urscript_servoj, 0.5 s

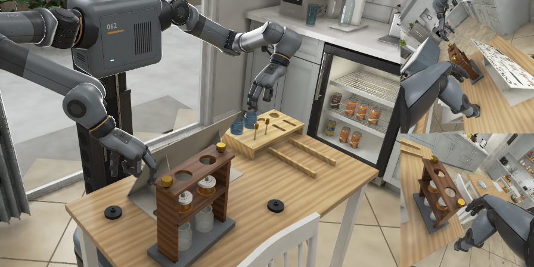R joints 74 96 -87 122 90 -32 4, 548 -276 332, 0 -1 -100, 79 62 -1, 79, tips 16 -1 124, 28 94 125, 6 95 125, -13 40 67. L joints 14 57 1 115 95 -92 -49, 484 282 341, 1 0 -100, -13 99 0, 79, tips 16 1 124, 28 -94 125, 6 -94 125, -13 -40 67. Torso joints 746. Base. Camera 1259 -703 937, -64 58 -51, 66 75 3
servoj([1.2899, 1.6726, -1.5239, 2.1266, 1.5773, -0.5648, 0.0781]) # right
rq_move(45) # right
set_thumb([0.016, -0.001, 0.124]) # right
set_index([0.028, 0.094, 0.125]) # right
set_middle([0.006, 0.095, 0.125]) # right
set_ring([-0.013, 0.040, 0.067]) # right
servoj([0.2410, 1.0022, 0.0109, 1.9998, 1.6638, -1.5987, -0.8493]) # left
rq_move(45) # left
set_thumb([0.016, 0.001, 0.124]) # left
set_index([0.028, -0.094, 0.125]) # left
set_middle([0.006, -0.094, 0.125]) # left
set_ring([-0.013, -0.040, 0.067]) # left
set_torso([0.746])
set_base([0.000, 0.000, 0.0000])

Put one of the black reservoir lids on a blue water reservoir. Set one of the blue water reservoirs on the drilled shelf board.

servoj([0.9796, 1.6902, -1.5597, 2.2423, 0.6553, -0.4799, 1.0189]) # right
rq_move(46) # right
set_thumb([0.017, -0.001, 0.124]) # right
servoj([-0.1723, 1.0088, 0.3106, 2.1096, 1.6526, -1.5376, -0.8930]) # left
rq_move(47) # left
set_index([0.028, -0.095, 0.125]) # left
